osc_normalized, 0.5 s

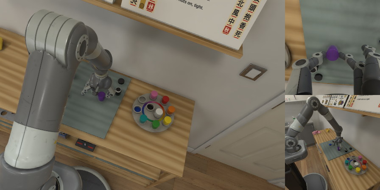R 586 31 64, 0 -1 -100, -5 100 -1, 35, tips 0 -31 175, 30 97 175, 0 28 177, -30 102 174. Base. Camera 85 -201 926, 57 1 -82, 29 -94 19

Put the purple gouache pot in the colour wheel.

[0.002, 0.001, 0.139, 0.000, 0.000, 0.000, 0.73, 0.000, 0.000, 0.000, 0.000, 0.000, 0.000, 0.000, 0.000, 0.000, 0.000, -0.037, 0.018, 0.000, 0.000, 0.000]
